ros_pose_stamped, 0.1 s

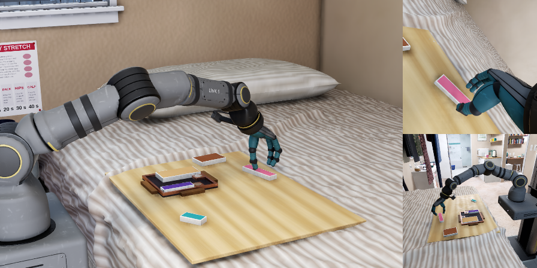R 681 101 43, 0 0 -100, 98 21 0, 38, tips 13 14 105, 18 65 105, 4 65 105. Base. Camera -90 -1203 546, 40 87 -27, 91 -42 -2
pose: {position: {x: 0.6813, y: 0.1013, z: 0.0432}, orientation: {x: 0.628, y: 0.778, z: -0.001, w: 0.000}}
gripper: {position: 0.0381}
thumb: {thumb_x: 0.0129, thumb_y: 0.0140, thumb_z: 0.1047}
index: {index_x: 0.0177, index_y: 0.0647, index_z: 0.1052}
middle: {middle_x: 0.0037, middle_y: 0.0647, middle_z: 0.1050}
base: {forward: 0.0000, left: 0.0000, turn_left: 0.000}

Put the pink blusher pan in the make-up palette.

pose: {position: {x: 0.6819, y: 0.1038, z: 0.0296}, orientation: {x: 0.628, y: 0.778, z: -0.001, w: 0.000}}
gripper: {position: 0.0377}
thumb: {thumb_x: 0.0127, thumb_y: 0.0141, thumb_z: 0.1044}
index: {index_x: 0.0177, index_y: 0.0648, index_z: 0.1050}
middle: {middle_x: 0.0037, middle_y: 0.0642, middle_z: 0.1053}
base: {forward: 0.0001, left: -0.0001, turn_left: 0.000}
